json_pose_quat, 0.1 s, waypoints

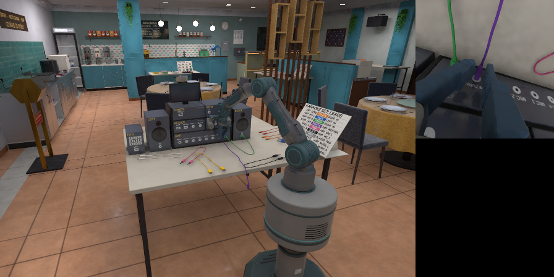R 679 244 871, 28 4 -96, -15 99 0, 18. Base. Camera -973 705 1511, 91 -20 -36, -22 -98 -1
{"arm": {"position": [0.679, 0.244, 0.871], "rotation": [0.141, -0.074, 0.987, 0.008], "gripper": 0.018}, "base": [0.000, 0.000, 0.000]}

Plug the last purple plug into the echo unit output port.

{"arm": {"position": [0.653, 0.241, 0.895], "rotation": [0.139, -0.076, 0.987, 0.009]}}
